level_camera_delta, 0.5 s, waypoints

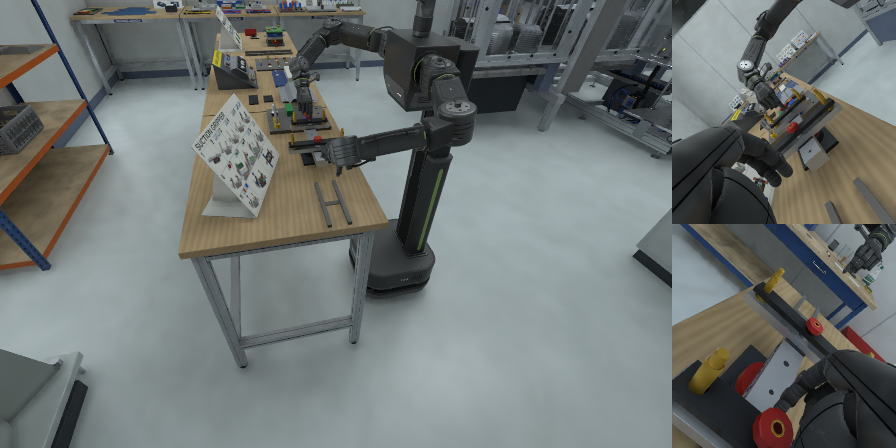R -107 581 1341, 2 100 -2, 23 -2 -97, 15, tips 8 20 105, 16 58 105, 5 38 58, -9 35 52, -18 34 48. L 11 525 849, -8 94 33, 23 34 -91, 52, tips 13 -7 105, 20 -71 106, 6 -72 105, -9 -34 55, -18 -33 50. Base. Camera 1595, 1 67 74, 100 -2 0

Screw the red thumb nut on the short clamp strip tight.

R500500500500500500507t504495500i497505500m500500499r500500500l500500500 L500500500500500500501t500500500i500500500m500500500r500500500l500500500 B500500500
